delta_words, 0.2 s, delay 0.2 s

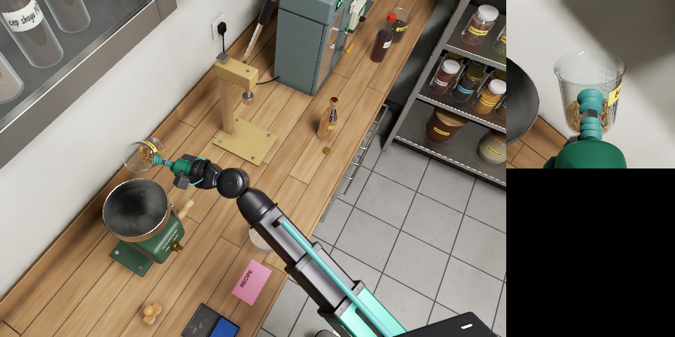R -228 741 464, -95 0 31, 17 -85 50, 0. Camera 1220, 0 86 51, 100 0 0

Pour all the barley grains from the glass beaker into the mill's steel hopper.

R up 1 tipaway 0
